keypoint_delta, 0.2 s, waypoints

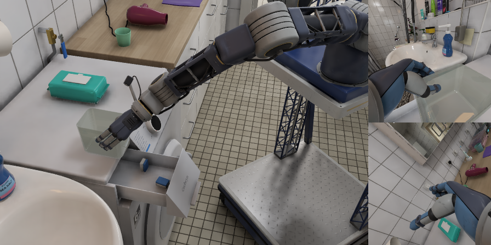R -77 337 1093, -96 -11 -25, -27 20 94, 81, tips 13 -10 103, 18 89 104, 3 89 105, -11 90 102. L -217 700 768, -69 71 14, 32 12 94, 22, tips 13 -21 104, 18 -56 105, 3 -54 105, -10 -56 103. Camera 1635, 0 64 77, 100 -1 0

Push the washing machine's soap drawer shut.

R500500500500500499500500499 L500499500502502504498500495t500501500i500497500m500497500r500498499
